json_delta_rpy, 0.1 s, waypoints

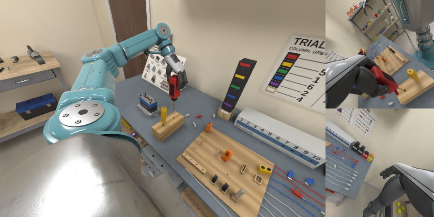R 370 -448 405, 0 0 -100, 100 0 0, 96, tips 15 -12 123, 21 106 124, 4 106 125. L 391 502 284, 0 0 -100, -29 96 0, 36, tips 15 -21 124, 20 -71 125, 3 -72 125. Base. Head 61 40. Camera 88 74 584, 37 67 -65, 87 -49 0

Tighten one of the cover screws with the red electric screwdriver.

{"right": {"position": {"x": -0.2, "y": 0.9, "z": -0.1}}, "left": {"position": {"x": -2.7, "y": 5.9, "z": 7.9}, "rotation": {"roll": 0.0, "pitch": -0.1, "yaw": 4.5}, "grip": 0.22, "thumb": {"thumb_x": 3.1, "thumb_y": -34.8, "thumb_z": -12.0}, "index": {"index_x": -0.3, "index_y": 22.9, "index_z": -7.1}, "middle": {"middle_x": 0.6, "middle_y": 12.7, "middle_z": -4.1}}, "base": {"forward": -0.2, "left": -0.2, "turn_left": 0.0}, "head": {"pan": -0.3, "tilt": 0.3}}
